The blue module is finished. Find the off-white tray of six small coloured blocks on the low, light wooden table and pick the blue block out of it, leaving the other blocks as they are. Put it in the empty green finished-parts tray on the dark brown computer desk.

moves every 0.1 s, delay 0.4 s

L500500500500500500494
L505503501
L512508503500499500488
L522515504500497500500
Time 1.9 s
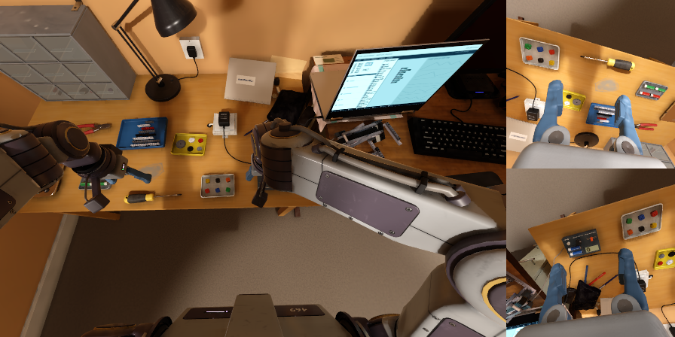C569 R507612287500600500400500497072e548534246 L421609284500600500400500497072e439525228

L529521505500496500494
L535526505500496500500
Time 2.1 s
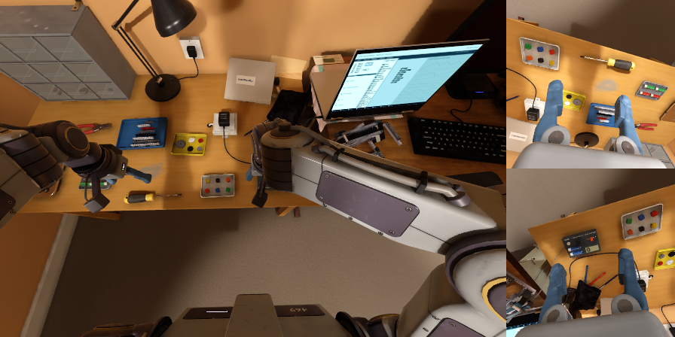C569 R507612287500600500400500497072e548534246 L422609284500600500400500497068e439525228

L539529506500495500495
L541532507500495500500
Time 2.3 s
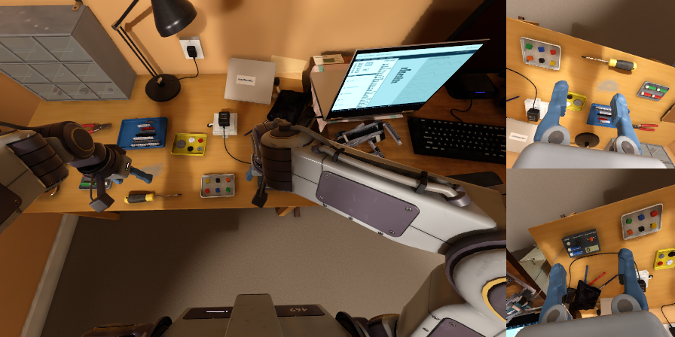C569 R507612287500600500400500497072e549534246 L425611285500600500400500496060e440526229

L542535507500494499494
L541537507501494499500
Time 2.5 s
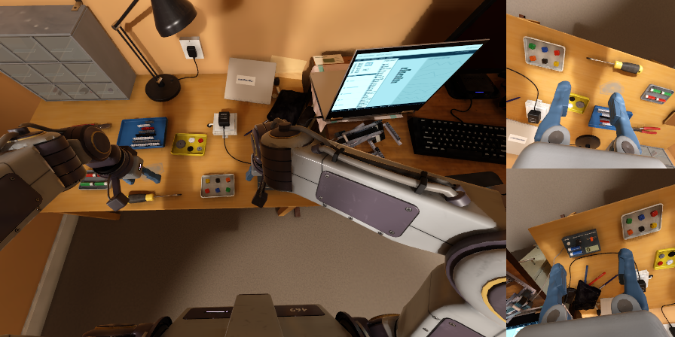C569 R507612287500600500400500497072e548534246 L432616286500600500400500493050e441527232

L539537507501494499495
L537536506501494500500
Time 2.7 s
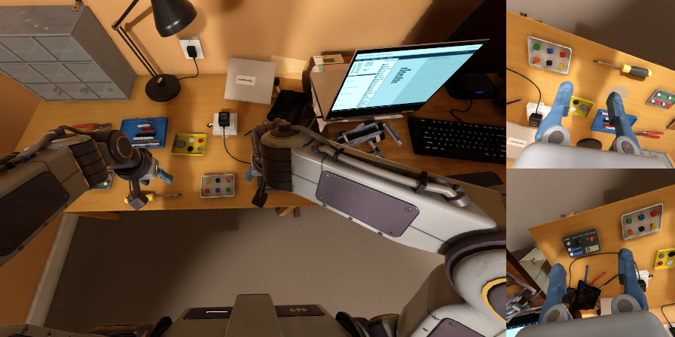C569 R507612287500600500400500497072e548534246 L437620287499600500400499491047e443528235

L534536506500493500494
L531535505500493499500
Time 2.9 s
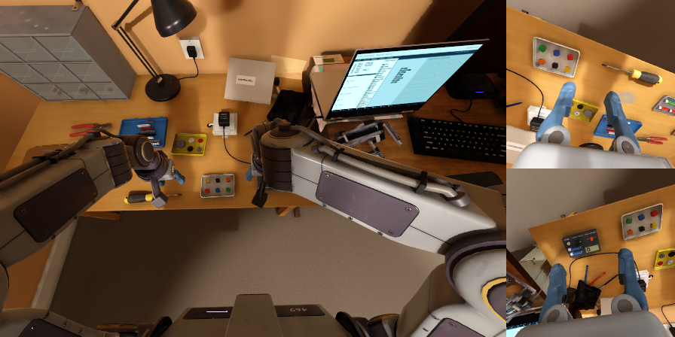C569 R507612287500600500400500497072e548534246 L444626288500600499401500487041e445531239

L528535505501493499494
L523533504501494499500
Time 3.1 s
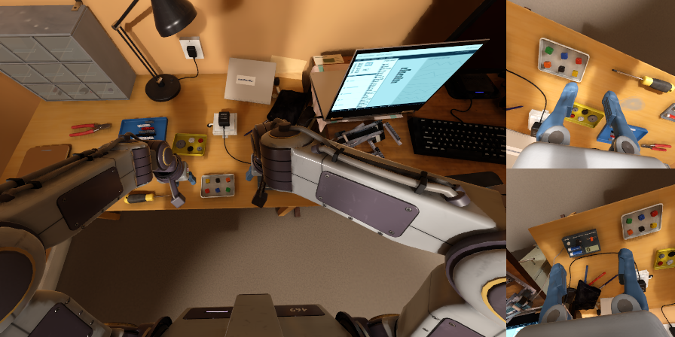C569 R507612287500600500400500497072e548534246 L450633289500600500401500484035e448534244

L519532503501495500500
L514528503501495500500
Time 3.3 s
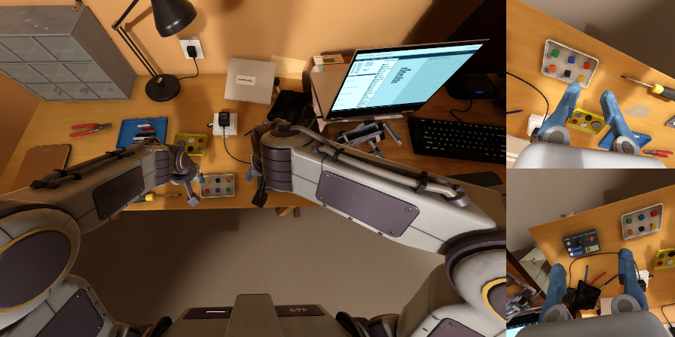C569 R507612287500600500400500497072e548534246 L456639290500600499402500479029e450538248

L510525502500495500500
L507521502500496500500
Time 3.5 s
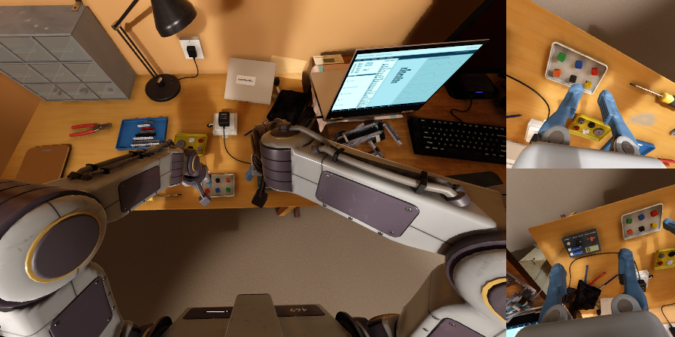C569 R507612287500600500400500497072e548534246 L460645291500600500403500476022e452541251

L505518501500497500500
L504512501501498500500
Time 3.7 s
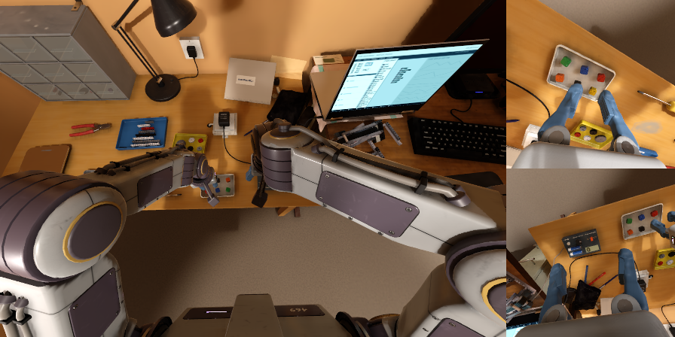C569 R507612287500600500400500497072e548534246 L463650291500600500404500473022e454545254

L502507500
hold
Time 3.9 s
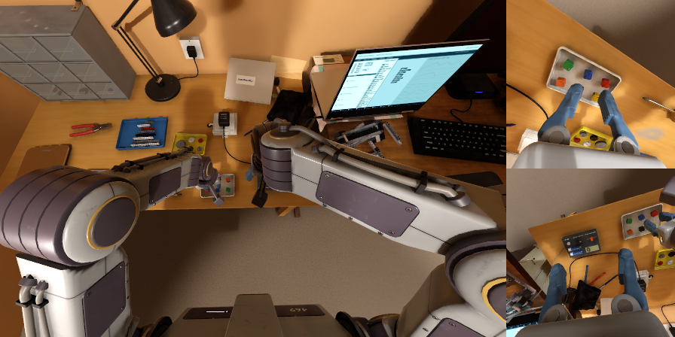C569 R507612287500600500400500497072e548534246 L464654291500600499405500470022e454548257

hold
hold
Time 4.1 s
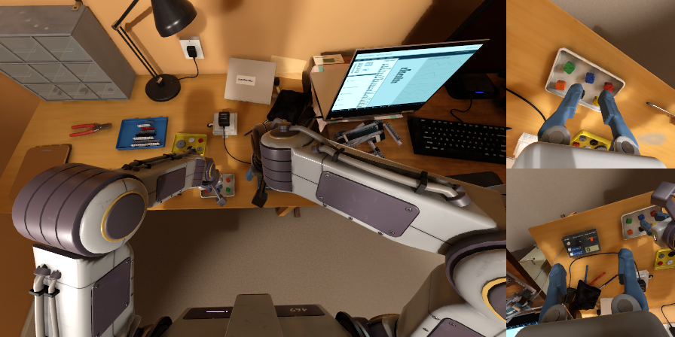C569 R507612287500600500400500497072e548534246 L465656292500600499405500469022e455550258

hold
L500502500500499500500
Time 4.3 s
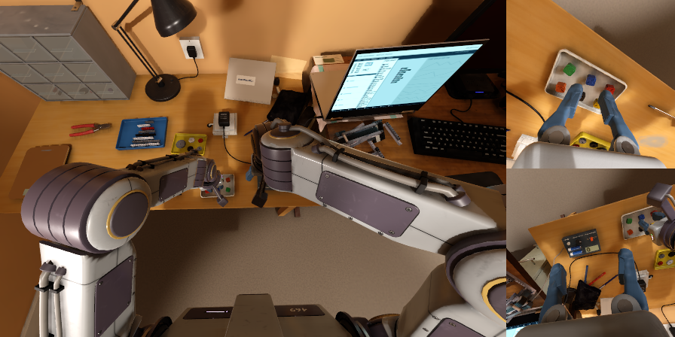C569 R507612287500600500400500497072e548534246 L465657292500600500405500469022e455550258

L500504500
L499506500
L499507500500499500500
L498507500
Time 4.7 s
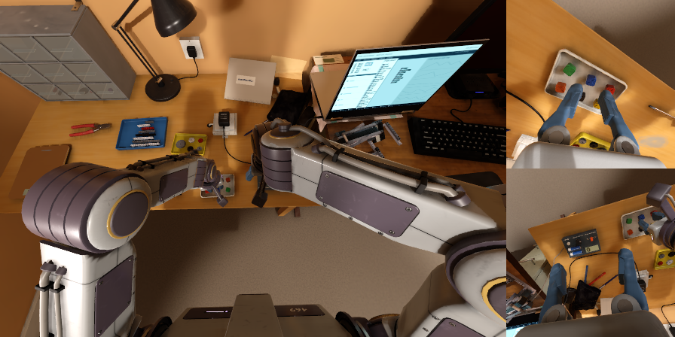C569 R507612287500600500400500497072e549534246 L465657292500600500405500468022e455550258

L499507500500498499500
L499507500
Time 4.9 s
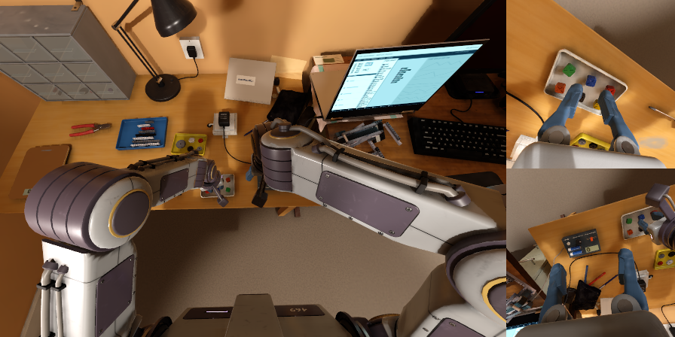C569 R507612287500600500400500497072e549534246 L465658292500600500405500468022e455551259

L499507500
L500507500500499500500
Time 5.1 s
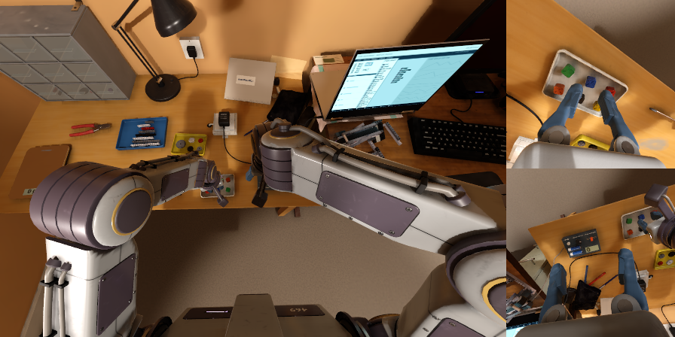C569 R507612287500600500400500497072e549534246 L465659292500600500406500467022e455552259

L500508500
L500508500500499500500
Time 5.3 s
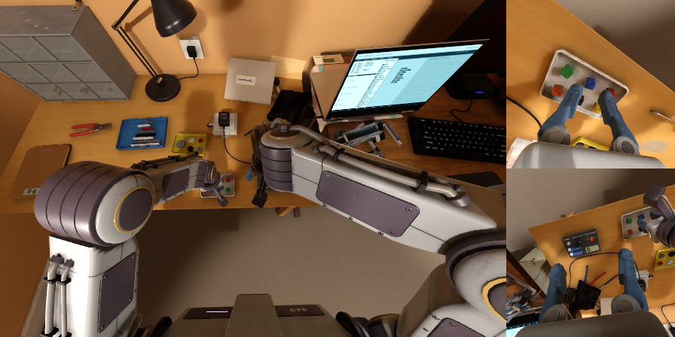C569 R507612287500600500400500497072e549534246 L465660292501600500406501466022e455553260

L500507500500499500500
L500507500
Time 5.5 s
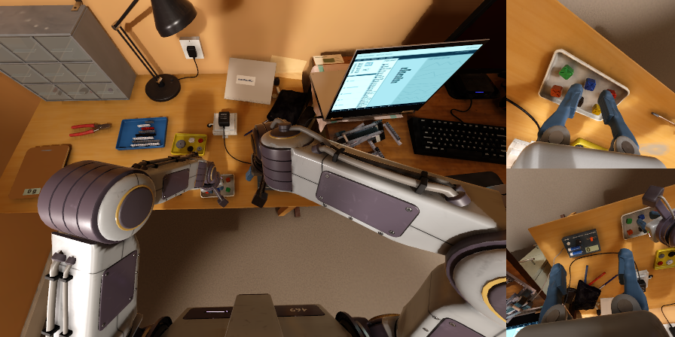C569 R507612287500600500400500497072e549534246 L464662292501600500406501466022e455554260

L499507501500498500500
L499507501
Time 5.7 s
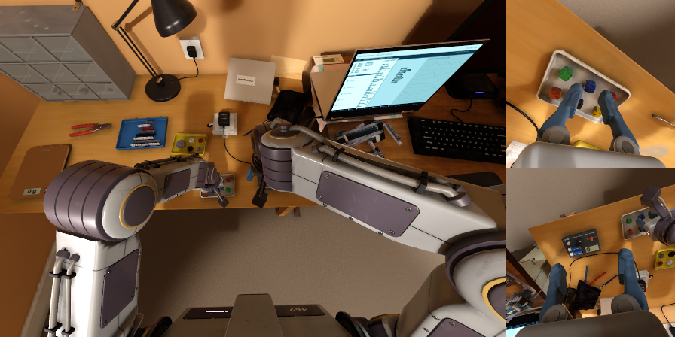C569 R507612287500600500400500497072e549534246 L464663292501600500406501465022e455555261

L499507500
L500506499
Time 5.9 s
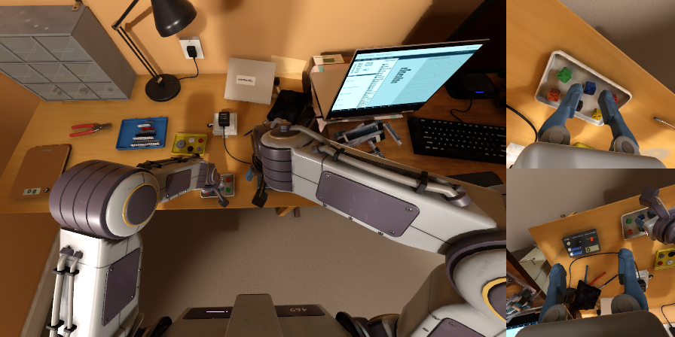C569 R507612287500600500400500497072e548534246 L464664292501600500406501465022e455556261

hold
L501502500
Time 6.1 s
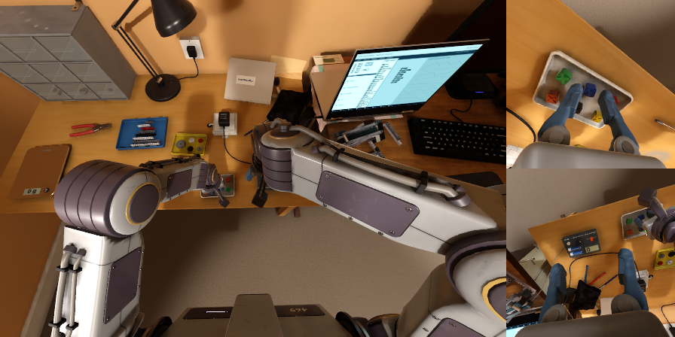C569 R507612287500600500400500497072e548534246 L464665292501600500407501464022e455557262

hold
hold
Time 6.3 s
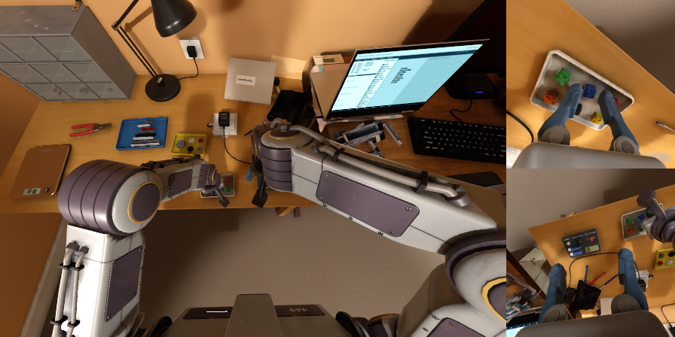C569 R507612287500600500400500497072e549534246 L464667292501600500407501463022e455558262

hold
L500500500500500500487
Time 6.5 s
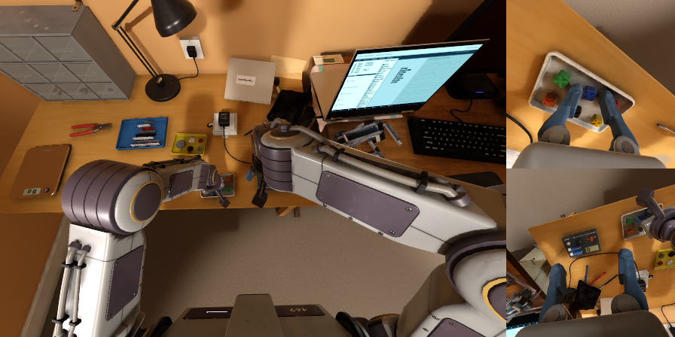C569 R507612287500600500400500497072e548534246 L464667292501600500407501463022e455558263

hold
hold
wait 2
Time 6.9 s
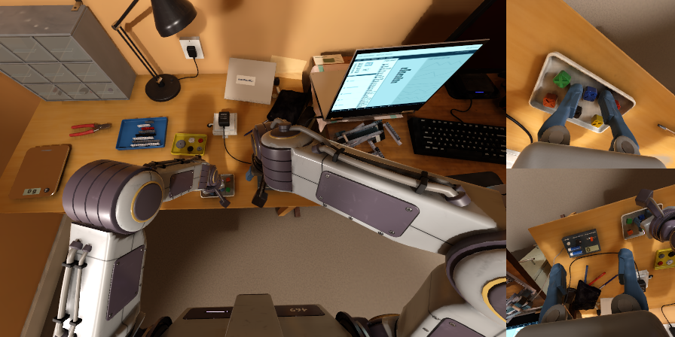C569 R507612287500600500400500497072e548534246 L464667292501600500407501463022e455558263

hold
hold
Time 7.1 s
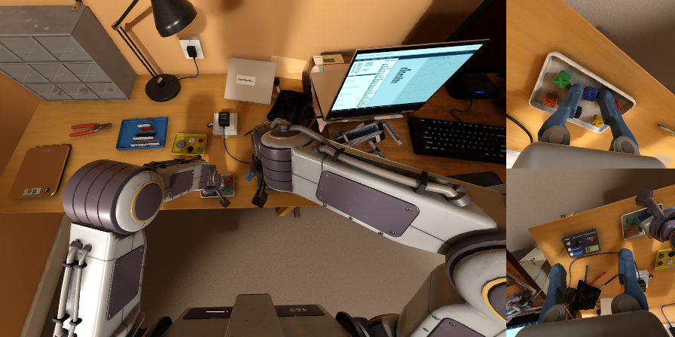C569 R507612287500600500400500497072e548534246 L464667292501600500407501463015e455558263

L500500500500500500490
hold
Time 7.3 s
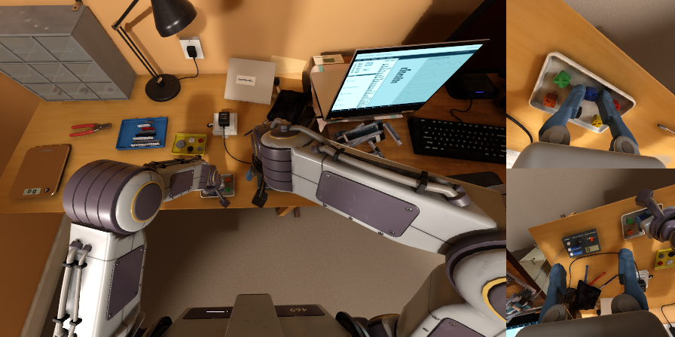C569 R507612287500600500400500497072e548534246 L464667292501600500407501463015e455558263

hold
hold
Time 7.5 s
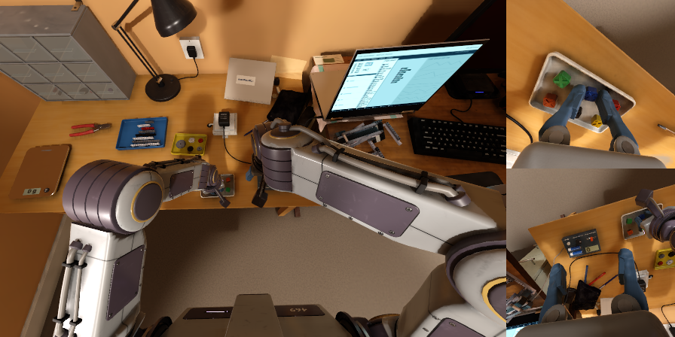C569 R507612287500600500400500497072e548534246 L464667292501600500407501463014e455558263

hold
L499497500
L499494500
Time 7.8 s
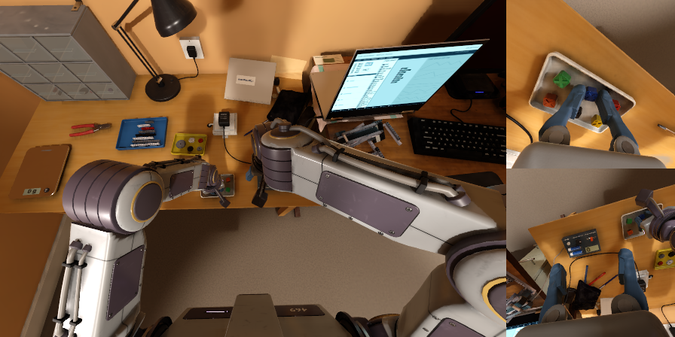C569 R507612287500600500400500497072e548534246 L464667292501600500407501463014e455558263

L500489500
L501485500
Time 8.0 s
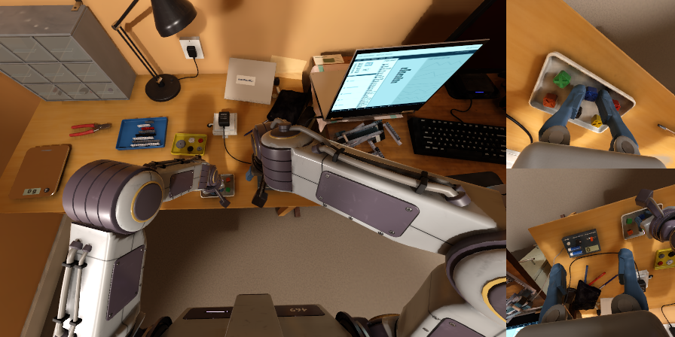C569 R507612287500600500400500497072e548534246 L464667292501600500407501463014e455558263

L501479500
L500473500
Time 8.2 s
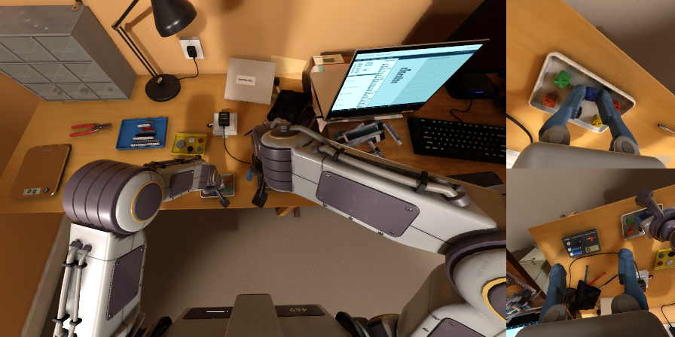C569 R507612287500600500400500497072e549534246 L464667292501600500407501463014e455557262

L498467499
L497463498500501500500
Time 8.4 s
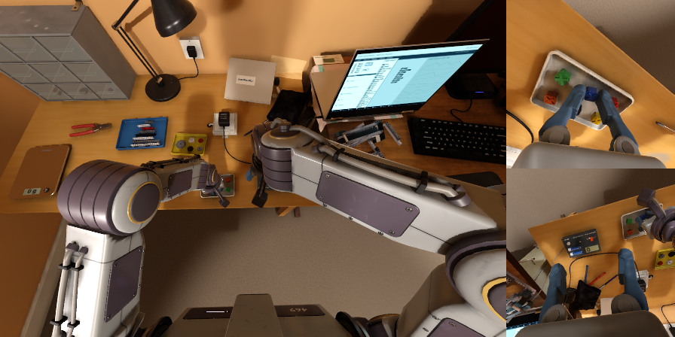C569 R507612287500600500400500497072e549534246 L464665292501600500407501463014e454556261

L494458498500503500500
L492455497499505500500
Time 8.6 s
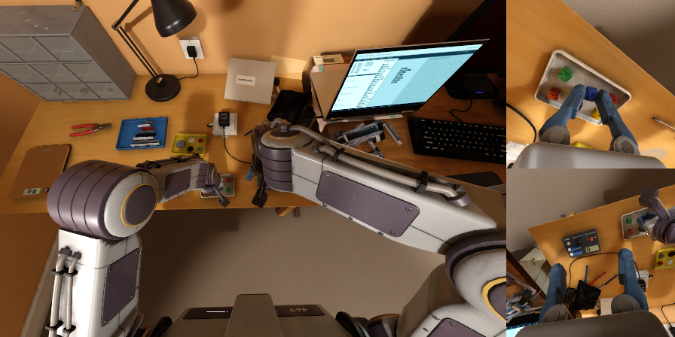C569 R507612287500600500400500497072e549534246 L465661292501600500407501463014e454552260

L488452495499507500500
L486451493499508501500
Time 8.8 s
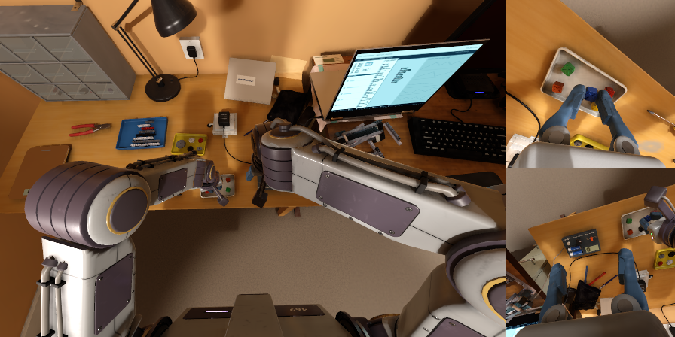C569 R507612287500600500400500497072e549534246 L464655291501600500407501463014e453548257

L484451493500509501500
L483452492499509501500
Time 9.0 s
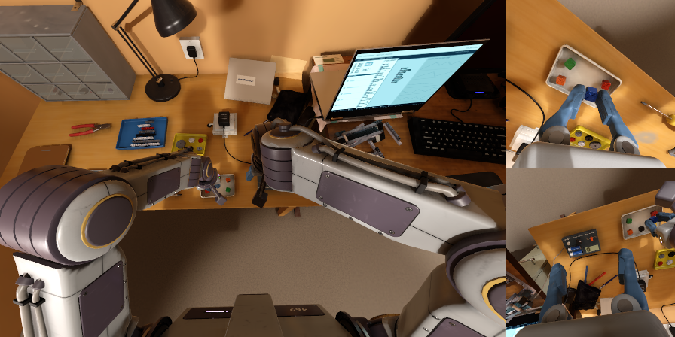C569 R507612287500600500400500497072e549534246 L463648291501600501406501465014e452543253

L483455493499509500500
L483457494499509500500
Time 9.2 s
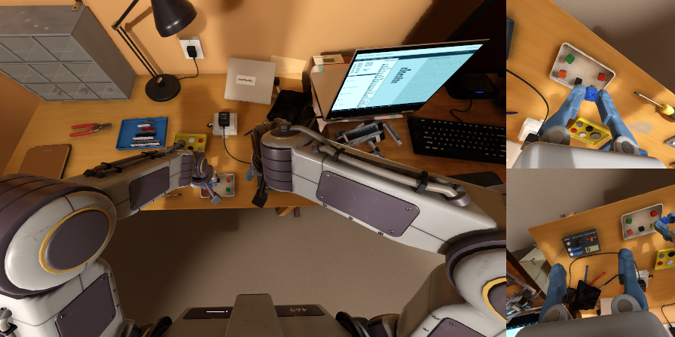C569 R507612287500600500400500497072e549534246 L461640290501600500405501469014e451537247

L485462495499508500500
L487467495499507501500
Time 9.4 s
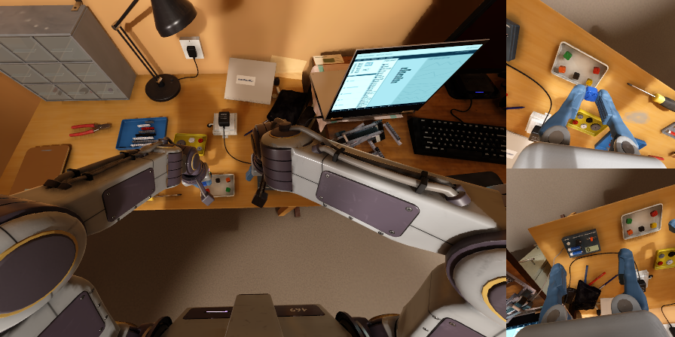C569 R507612287500600500400500497072e549534246 L459632289500600501403500474014e449533242

L490473495499506501500
L493479496
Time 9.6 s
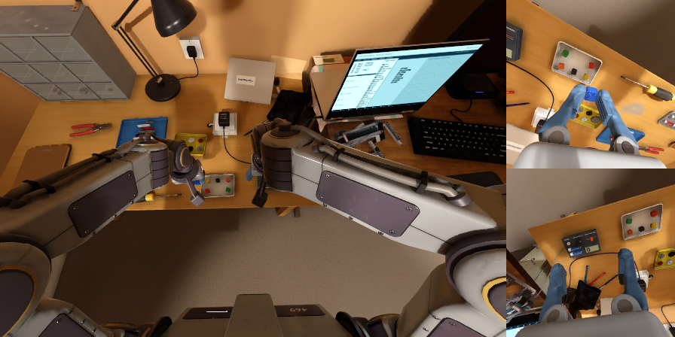C569 R507612287500600500400500497072e549534246 L456624288500600500402500479014e448529237

L496487498500503500500
hold
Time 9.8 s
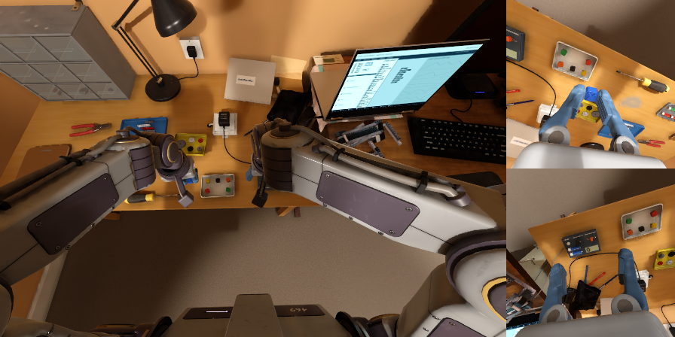C569 R507612287500600500400500497072e549534246 L453618287500600500401500483014e447527232

hold
hold
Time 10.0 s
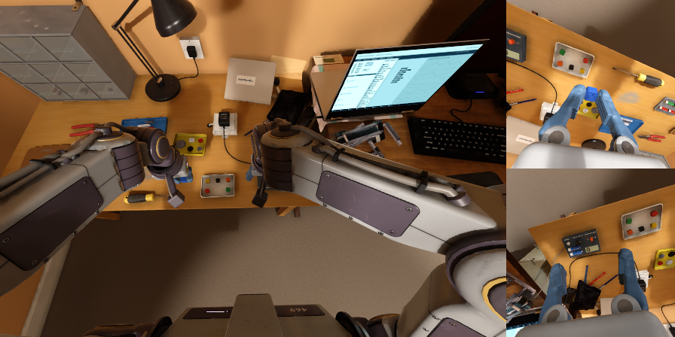C569 R507612287500600500400500497072e549534246 L452613286500600500401500487014e447526230

hold
B500498500
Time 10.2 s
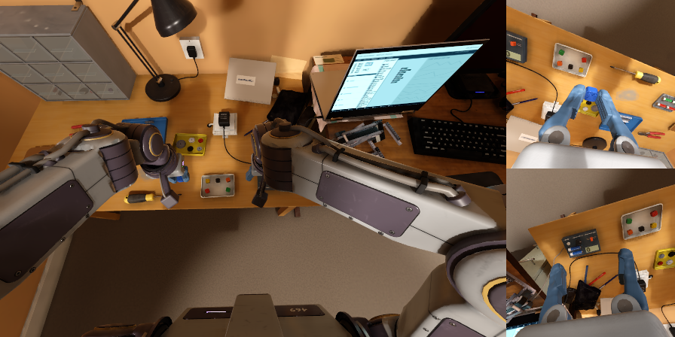C569 R507612287500600500400500497072e549534246 L451611286500600500401500488014e446525229

B500495500
B499490500
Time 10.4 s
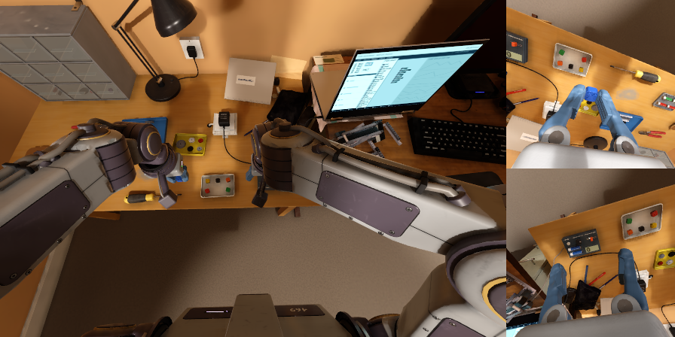C569 R507612287500600500400500497072e549534246 L451611286500600500401500489014e446525229

B499486500
B498482500
B498478500
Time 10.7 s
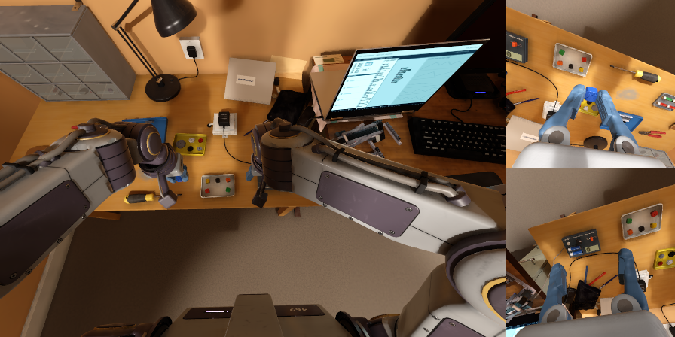C569 R508612287500600500400500497072e549534246 L451611286500600500401500489014e447525229

L500500500 B498473500
B498469500
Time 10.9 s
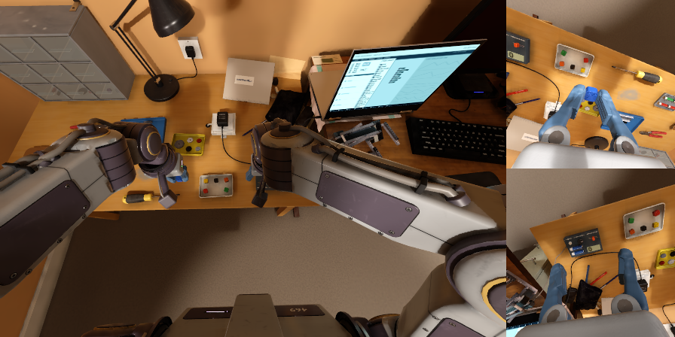C569 R510612282500600500400500499072e551534241 L453611281500600500401500490014e448526224

B497466500
B497463500
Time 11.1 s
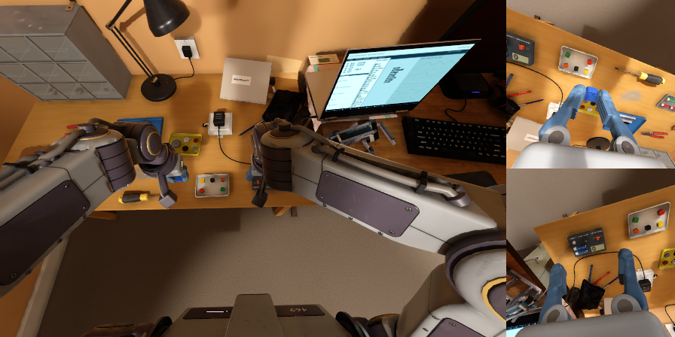C569 R508612288500600500400500499072e549534246 L452611287500600500400500490014e447525230

B496459500
B496455500
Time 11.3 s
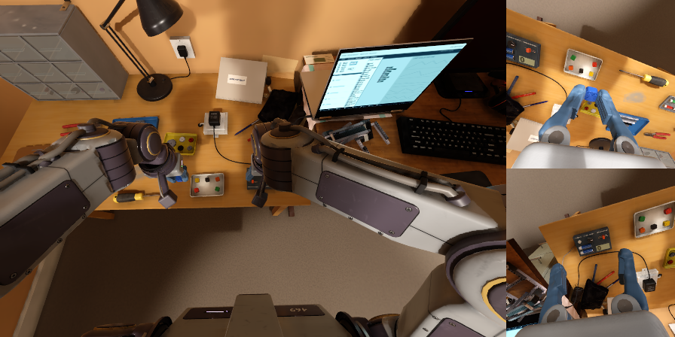C569 R510613288500600500400500498072e551534246 L454611286500600500401500489014e449526229

B496451500
B496448500
